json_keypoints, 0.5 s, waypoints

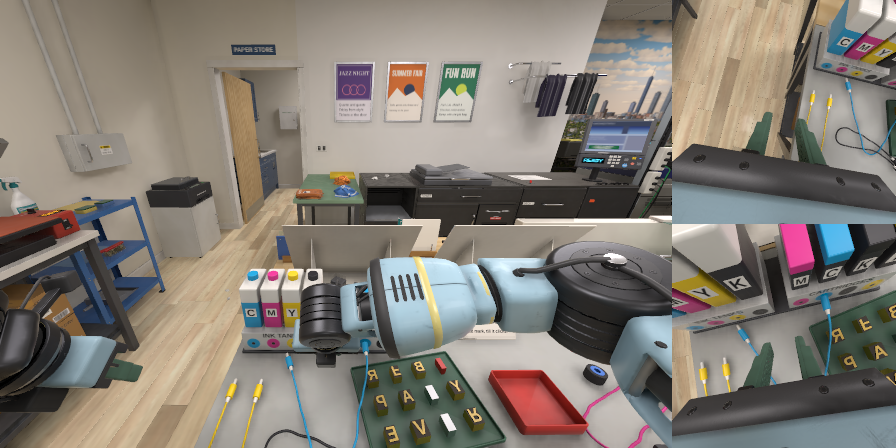R 532 16 111, 48 0 -88, -1 -100 0, 31. L 413 320 204, 50 0 -87, 0 -100 -1, 33. Base. Head 0 22. Camera 170 0 539, 93 0 -38, 0 -100 0
{"right": {"points": [474.2, 15.6, 216.5, 532.3, 41.4, 111.5, 532.0, -10.1, 111.3]}, "left": {"points": [353.0, 319.7, 308.2, 412.9, 293.7, 204.1, 413.1, 346.7, 204.4]}, "base": [0.0, 0.0, 0.000], "head": [0.000, 0.388]}

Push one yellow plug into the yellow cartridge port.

{"right": {"points": [424.4, 132.7, 201.2, 483.6, 158.4, 96.8, 483.2, 106.5, 96.7]}, "left": {"points": [352.7, 320.1, 308.3, 412.6, 294.0, 204.2, 412.8, 347.0, 204.5]}, "head": [0.000, 0.385]}
